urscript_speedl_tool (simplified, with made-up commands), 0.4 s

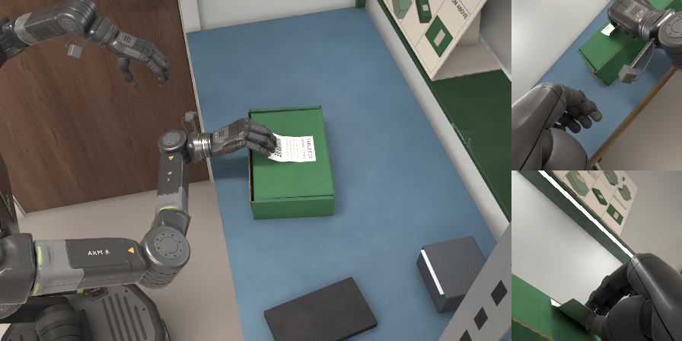R -6 938 831, 86 50 2, 50 -86 2, 0, tips 16 40 124, 21 52 125, 4 52 125, -12 50 121, -28 49 109. L -305 883 992, 14 99 -2, -98 14 13, 60, tips 15 -9 125, 21 -84 126, 4 -84 125, -13 -85 122, -27 -87 109. Base. Camera 1036, -3 78 62, 100 4 0

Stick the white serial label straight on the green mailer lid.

right: speedl(in_tool([0.018, -0.007, 0.009, 0.24, 0.02, 0.01]), a=5)
right: rq_move(255)
right: set_thumb([-0.004, -0.022, 0.007])
right: set_index([-0.001, 0.016, 0.005])
right: set_middle([0.000, 0.009, 0.002])
right: set_ring([0.000, 0.004, -0.001])
right: set_little([0.000, 0.004, 0.000])
left: speedl(in_tool([-0.001, 0.001, 0.000, 0.00, 0.00, 0.00]), a=5)
left: rq_move(94)
left: set_thumb([0.000, 0.000, 0.000])
left: set_index([0.000, 0.000, 0.000])
left: set_middle([0.000, 0.000, 0.000])
left: set_ring([0.000, 0.000, 0.000])
left: set_little([0.000, 0.000, 0.000])
set_base([0.000, 0.000, 0.000])
